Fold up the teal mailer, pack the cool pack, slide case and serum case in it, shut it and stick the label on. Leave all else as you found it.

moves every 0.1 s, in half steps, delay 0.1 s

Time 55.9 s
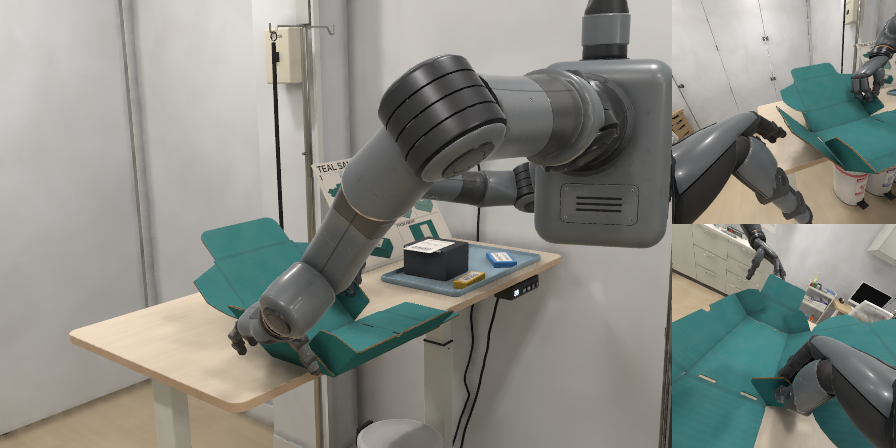C512 R504610606513598485426500433000t516538622i524551624m506552623r487553620e603567634 L479605515517584551573523436096t517513622i529397625m506393625r482393621e522512419

R514518486512510510500 L520484525497498513500
R516518485515512510500i498477487r500497499 L522486524497498513500
R520522480519516511500 L515492516
R522526474525518516500 L505496507499500502500
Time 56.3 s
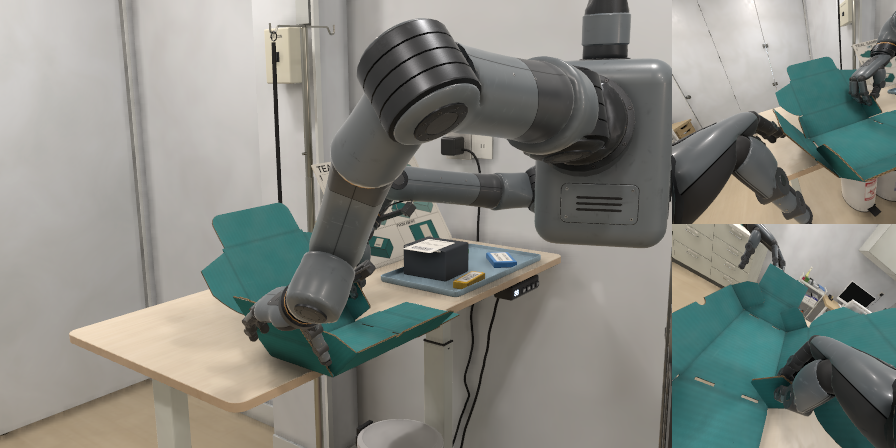C512 R505611603503600496420500440000t516538622i524551624m506552623r487553620e611569633 L484602520508586550572529437096t517513622i529397625m506393625r482393621e519505423

R522530471530520517500 L499500502
R519534472530520517500t506533483i498480490
R516536475528520516500
R514536478528520513500
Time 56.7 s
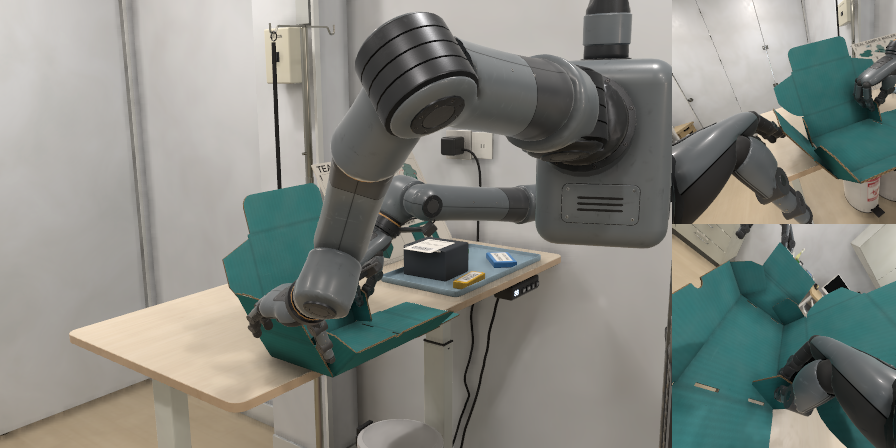C512 R509614597489598519412500452000t516539622i524552624m506552623r487552620e620576626 L484602520508586550572529437096t517513622i529397625m506393625r482393621e519505423

R509534487518514507500i498478488
R505534497
R503532500
R504532501
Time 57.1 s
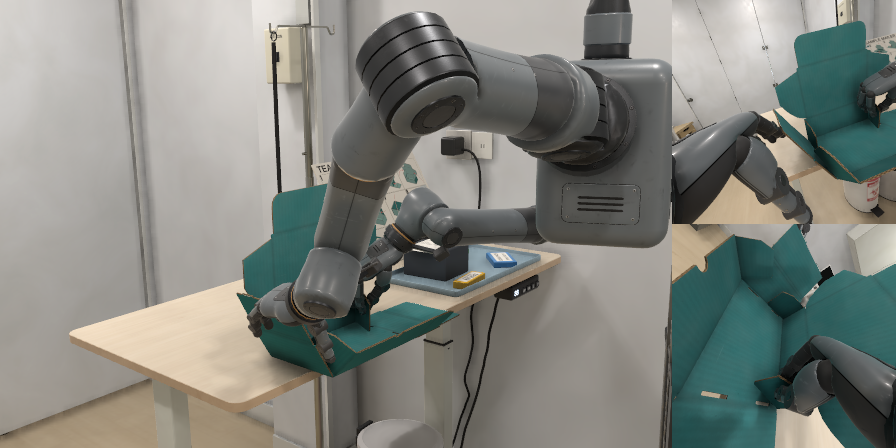C512 R510616595484593532409498459000t516539622i524551624m506552623r487552620e622579621 L484602520508586550572529437096t517513622i529397625m506393625r482393621e519505423

hold
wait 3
L495502503
hold
hold
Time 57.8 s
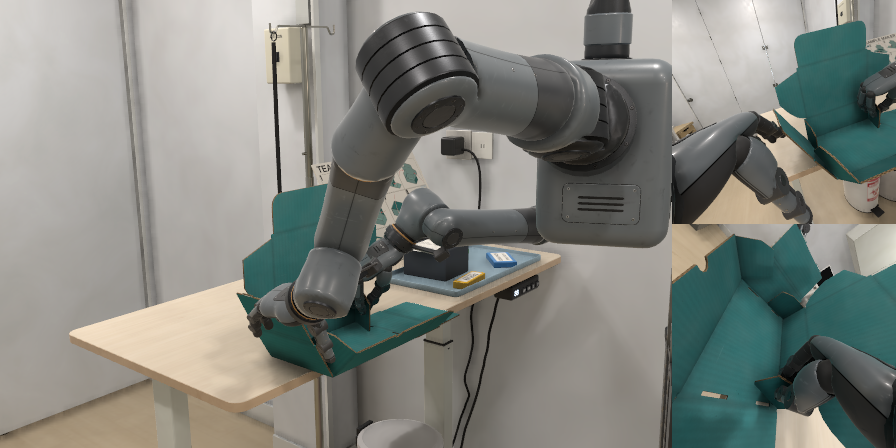C512 R510616595484594531409498459000t516539622i524551624m506552623r487552620e622579621 L484602520508586550572529437096t517513622i529397625m506393625r482393621e519505423

R500522503
R499514504
R498506506498500496500
R496498507 L501500508500500503500
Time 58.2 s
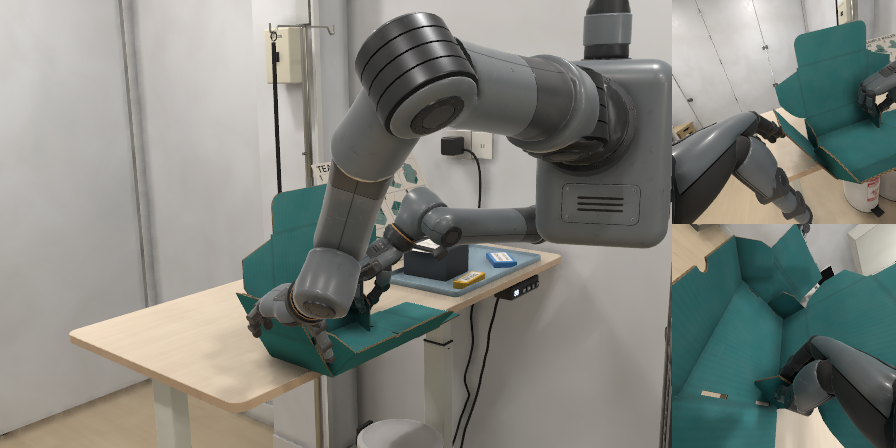C512 R510615595485594531409499458000t516539622i524552624m506552623r487552620e622579621 L484602520508586550572529437096t517513622i529397625m506393625r482393621e519505423

R495494506 L518496526500494513500
R496492505 L537496542500490521500
R499494504 L549500550499486526500e457504547
Rt505533483i498479489m500491495r500496498 L555508549499482528500i500495498
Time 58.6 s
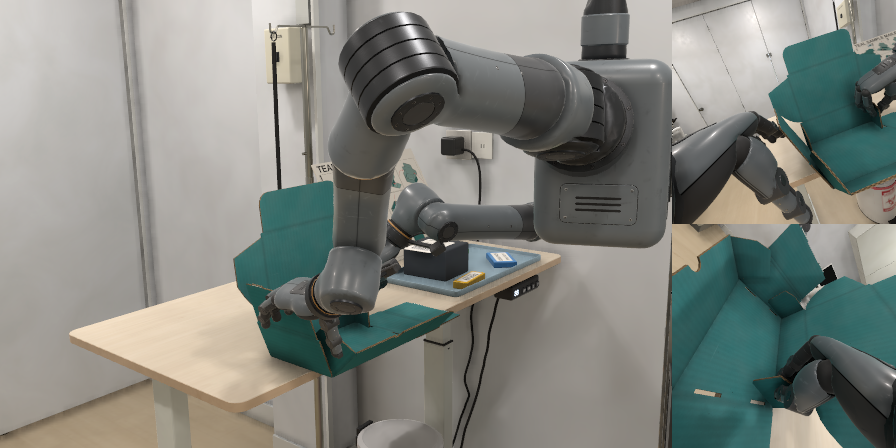C512 R509614596486594531409500458000t516539622i524551624m506552624r487553620e620579622 L490602528493586550571540442096t517513622i529397625m506393625r482393621e513505430

R500502500 L554518541499476536500
R501506498 L550526534499474538500i501495498
R504514495 L539526531500476534500i501495498
R507520495 L524522531499482526500
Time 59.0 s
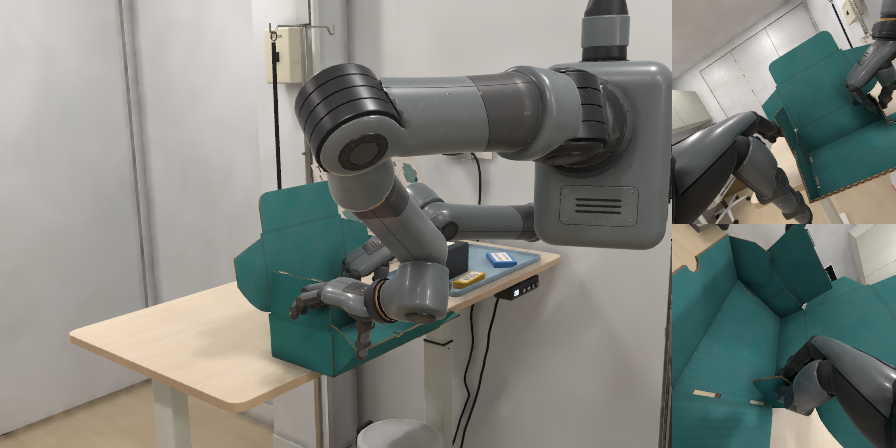C512 R509615596486594531409500459000t516539622i524552624m506552623r487552620e621579622 L499606536462580546568558455096t517513622i529395624m506393625r482393621e502521445

R507526495 L503514534497490513500i500496498
R504528498 L483506535494496500500
R503526500 L473504538494498495500
L470504538494498495500
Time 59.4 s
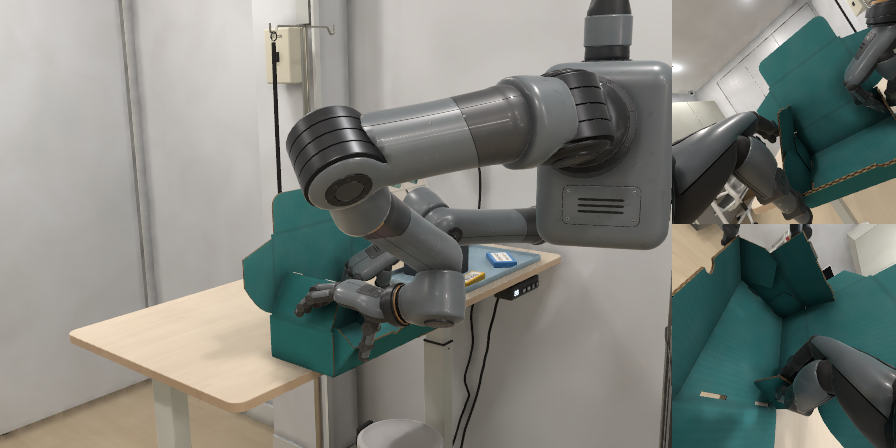C512 R510616595484593532409498459000t515539622i524552624m506552623r487551619e622580621 L497607543456580540569559458096t517514622i529394623m506393625r482393621e499527453

L479502527
L490502515t500499501
hold
Lt500498501
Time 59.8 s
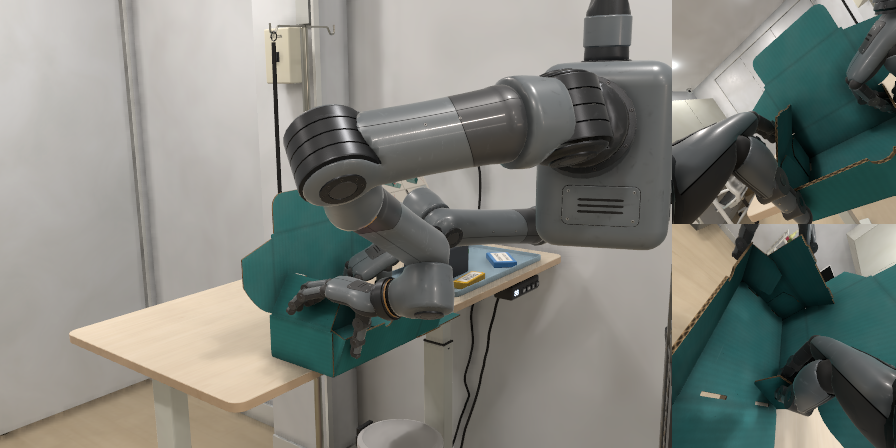C512 R510616595484593532409498459000t515539622i524552624m506552623r487551619e622580621 L495607545456581539569558458096t517514621i529394623m506393625r482393621e498526455

hold
Lt500495502i500502501m500503500r500503500
Lt500499500i499509501m500508500r501509500
Lt500501500i499512501m500512500r501513500
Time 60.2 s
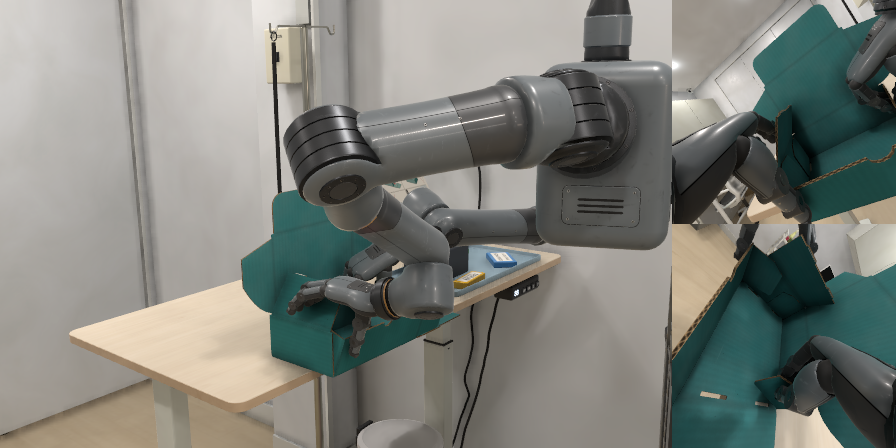C512 R510616595484594532409498459000t515539622i524552624m506552623r487551619e622580621 L495607545456581539569559458096t517511622i529396624m506396625r482397621e498526455

Li499512501m500512500r501512500
Lt500496501i499512501m500506500r500504500
Lt500481504i499510502m500500501
Lt501466505i499518503m500503500r500499500
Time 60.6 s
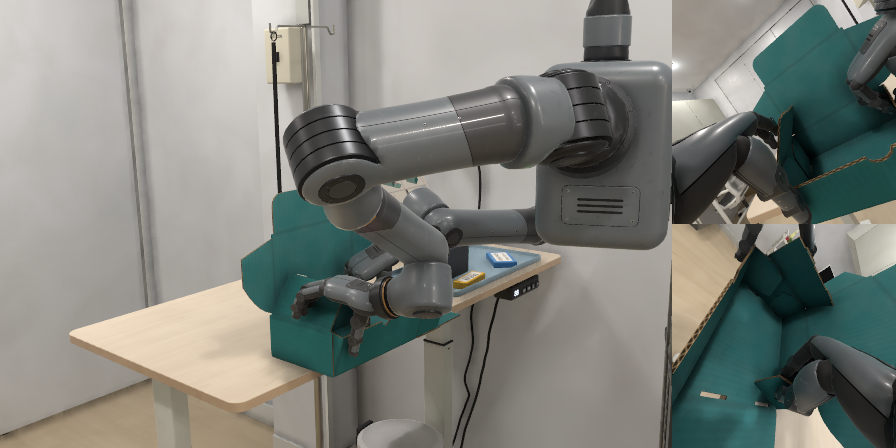C512 R510616595484594532409498459000t515539622i524552624m506552623r487551619e622580621 L495607545456580539569559458088t516508623i528401624m506406625r483407621e498526455

Lt502457502i498524503m500507500
hold
Lt501481497i499518499m500506499r500504500
L495504506t502492498i499512499m500502500
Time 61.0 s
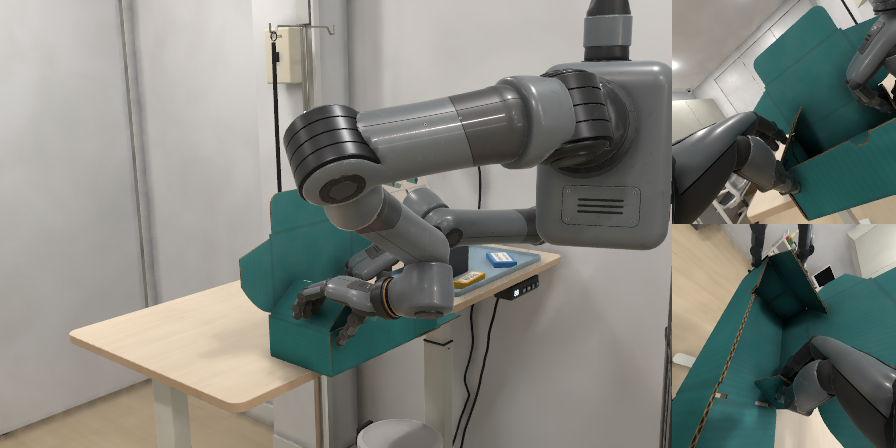C512 R510616595484594532409498459000t515539622i524552624m506552623r487551619e622580621 L495607545456581539569558458050t516481626i527415626m506414624r483409621e498526455

L494504508t501499498i500508499m500499500r500505500
L494504508498504499500t501501498i500506499m500499500r500505500
Lt501504499i500502499r500505500e498492509
L495506506498502499500t501508499i501498499m500499500
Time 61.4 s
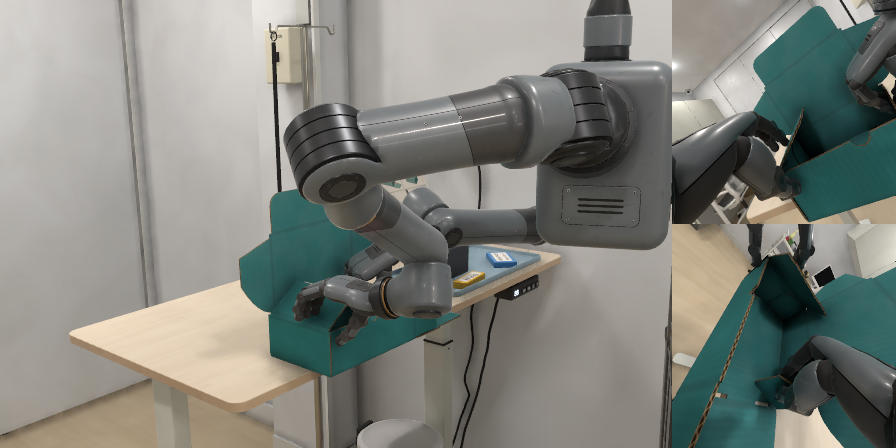C512 R510616595484594532409499459000t515539622i524552624m506552623r487551619e622580621 L495607545456581539569559457054t516485625i527416625m506413624r484414621e498525455

hold
L496504507498502499500i500499500
Lt500504499i500498500m500499500r500497500
L494504508i500498500
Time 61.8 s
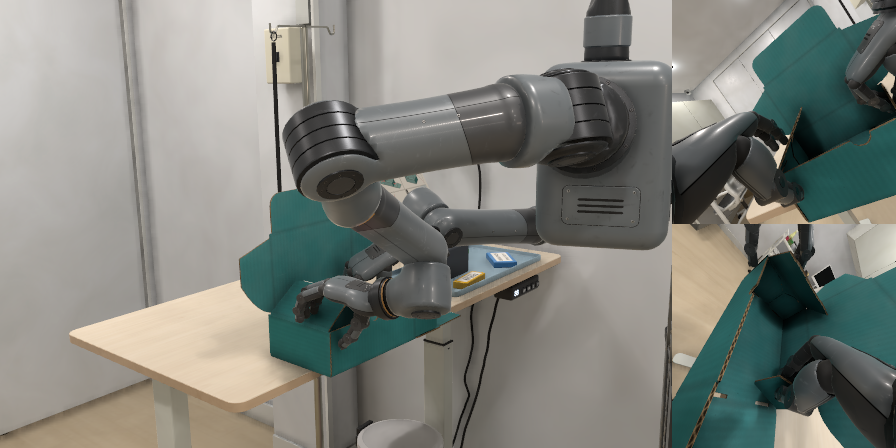C512 R510616595484594532409498459000t515539622i524552624m506552623r487551619e622580621 L495607545456581539569558456063t517492624i527413624m506412624r484415621e498525456

Lr500497500
Lt500501500
R496502502500500500500 L496502502500500500500i500499501
hold
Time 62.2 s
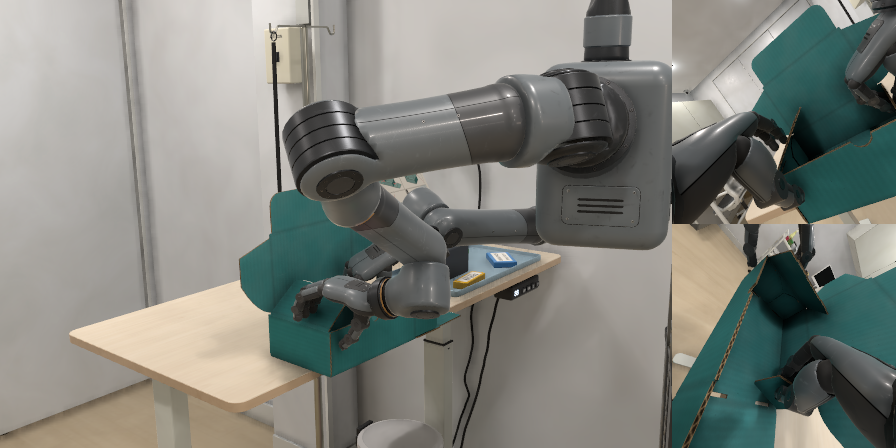C512 R510615595484593532409499459000t516539622i524552624m506552623r487551619e622580621 L494607546456581539568559457067t517494623i527411625m506412624r484412621e498525456

L497502503
Li500502500
hold
Li500502500
R503510500 L499504504498502499500i500503500
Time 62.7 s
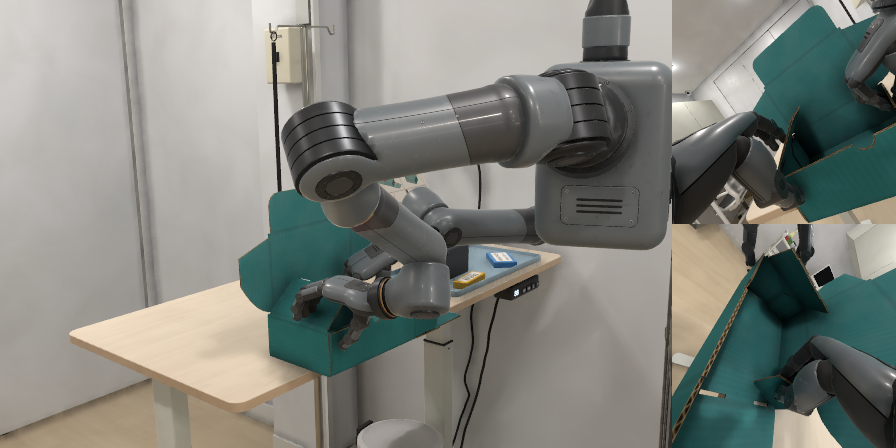C512 R509615595484593532409498459000t516539622i524552624m506552623r487551620e622580621 L494607546456581539568559457067t517495623i527410625m506412624r484412621e498525456

R506520500498500496500 L500504506
R507524498497500495500 L500504506498504499500
R506524500 L498504506i500503500
hold
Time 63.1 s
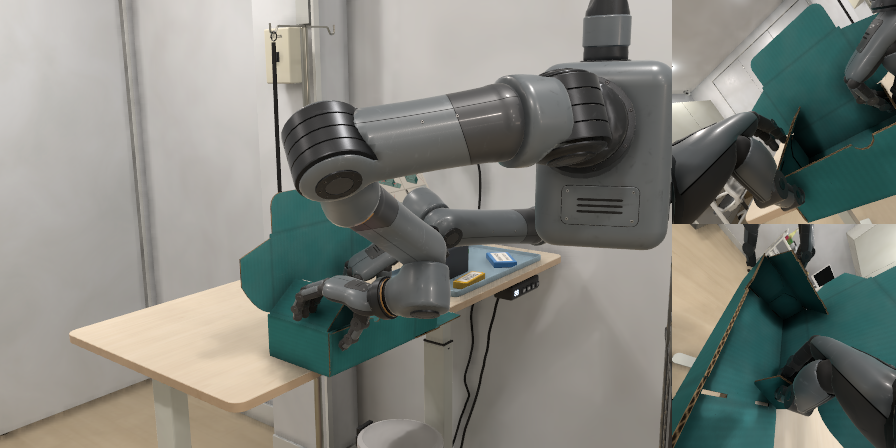C512 R510616595484594532409498459000t515539622i524552624m506552623r487551619e622580621 L494607546456581539568558456067t517495623i527411625m506412624r484412621e498525456

L498504506498502499500i500503500
Li500504500
L496504507
hold
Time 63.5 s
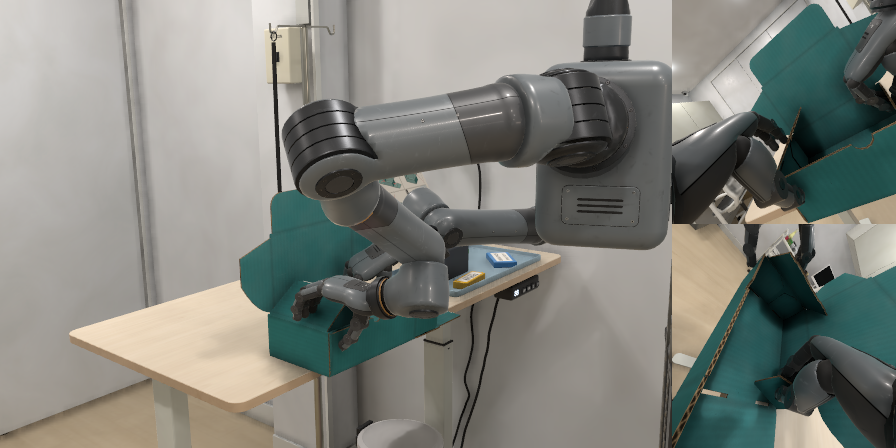C512 R510616595484594532409498459000t515539622i524552624m506552623r487551619e622580621 L494607546456581539568558455067t517495623i527411625m506412624r484412621e498525456

L495504506497502500500
hold
hold
L496504505500502497500t501501501i500500501m500497500r500497500
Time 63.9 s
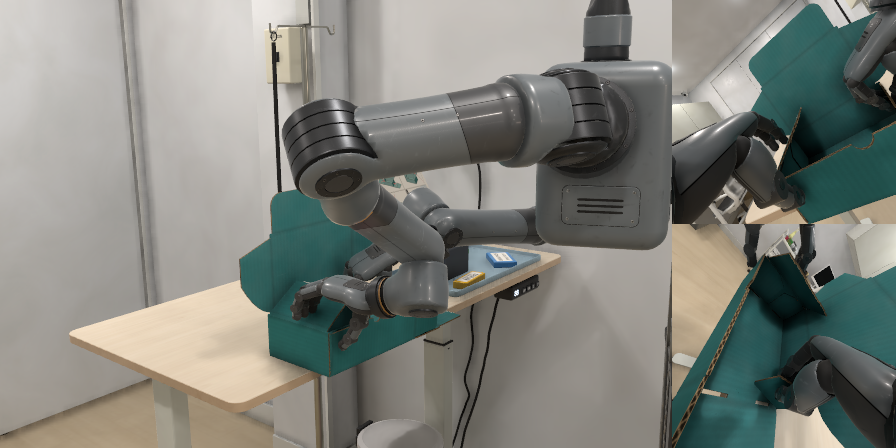C512 R510616595484593532409498459000t515539622i524552624m506552623r487552619e622580621 L494607546456581538568558455067t517496623i527412624m506412624r484412621e498525456

L499502502501502496500t501507500i501494501m500492500r499492500
L499502502501502496500t501514499i501487500m500487500r499487500
L500502497503502497500t500516497i502484498m500484500r499485500
L513502479506504500500t500511498i501487497m500489500
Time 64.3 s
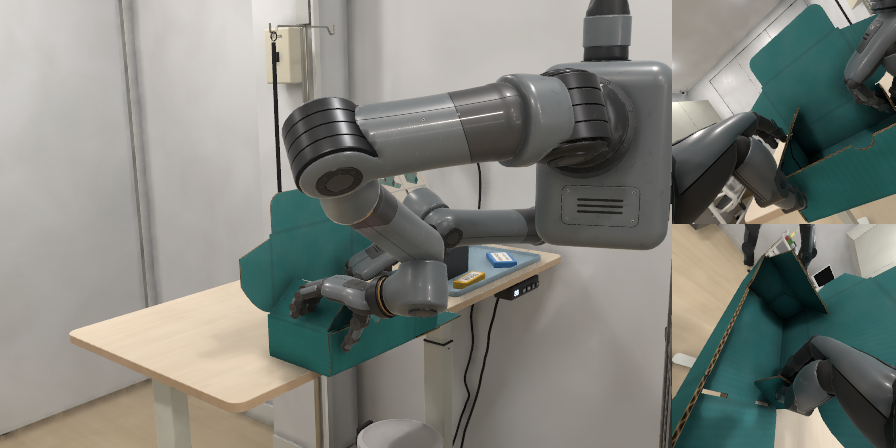C512 R510616595484594532409498459000t515539622i524552624m506552623r487552619e622580621 L494607546458582539568557455087t518506623i528402625m506401625r483401621e498524455

L525502461509504502500i501491497r499494500
L519496453507508498500t500501500r500498500
L504488456505514488500i500499500
L476480464502520473500i500502501e533418436
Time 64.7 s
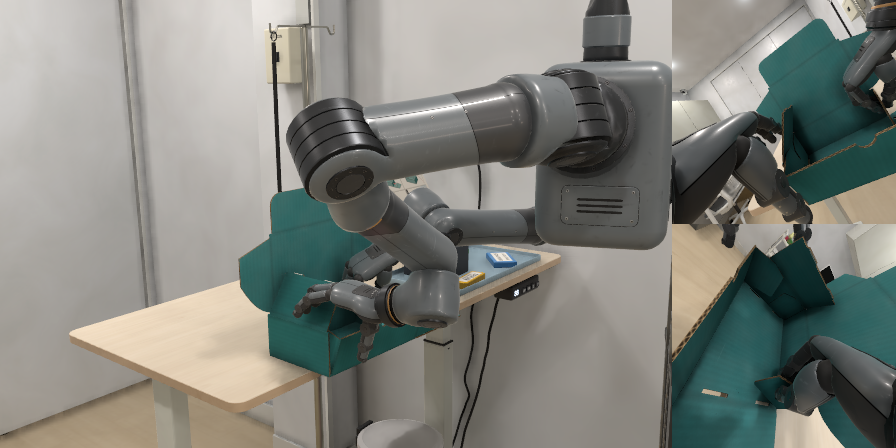C512 R510616595484594532409498459000t515539622i524552624m506552623r487552619e622580621 L498606538461580546567559454096t517513622i529391622m506393625r482393621e502520444

L452478467498526462500
L443482465498526462500i500502501
L443488459500522466500
L444494458501518472500
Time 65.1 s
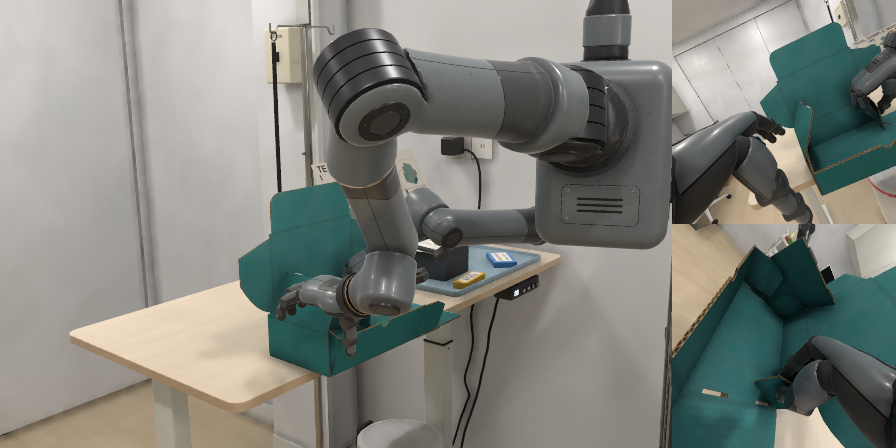C512 R510616595484594531409498459000t515539622i524552624m506552623r487552619e622580621 L490602530491586550570541441096t517513622i529393623m506393625r482393621e512505430

L444500458499516473500
L453508463500512479500
L463516469501506483500
L471518475501504483500
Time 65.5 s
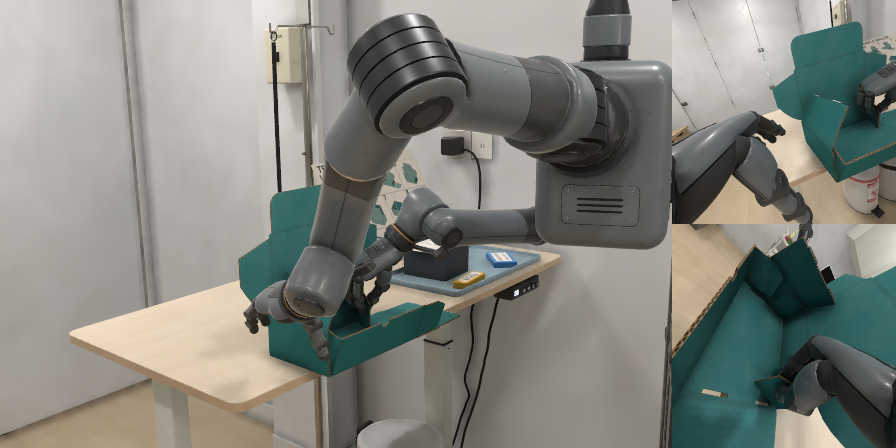C512 R510616595484594531409498459000t515539622i524552624m506552623r487552619e622580621 L481603521512586549569528433096t517513622i529393623m506393625r482393621e519508423

L481514489502504488500
Re504502498 L487510494502502494500e532562469
Re504502498 L483504486501498498500e538558467
Re504502498 L480504478497496500500e531540476
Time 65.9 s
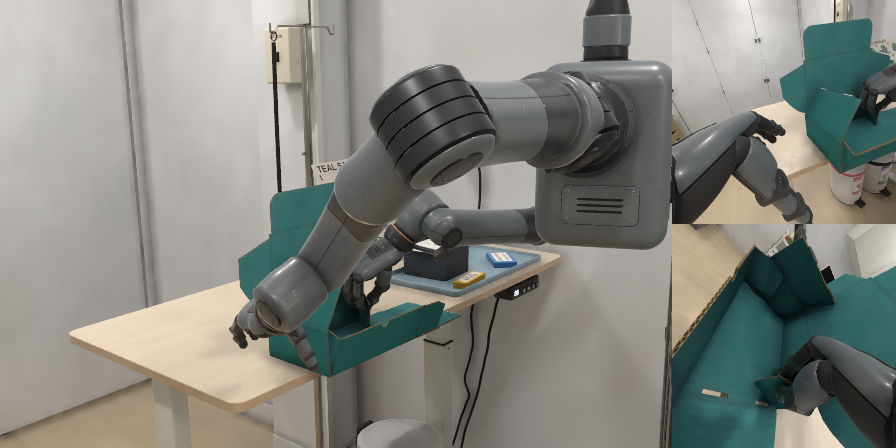C512 R510616595484594531409498459000t515539622i524552624m506552623r487552619e622580621 L477605518520585549570523432096t517513622i529393623m506393625r482393621e525521416

L481504482498498499500e519526487
L483504489501500498500e510522495
L479504485501502498500e515528492
L471504473500502497500e514528493
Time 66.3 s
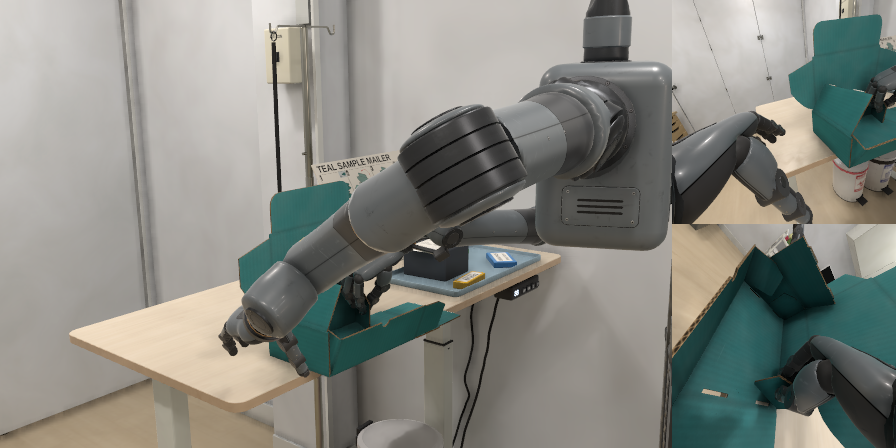C512 R510616595484594531409498459000t515539622i524552624m506552623r487552619e622579621 L473606514520585549571523433096t517513622i529393623m506393625r482393621e529527413

L474504475e508520496
L488500492501500498500
hold
hold
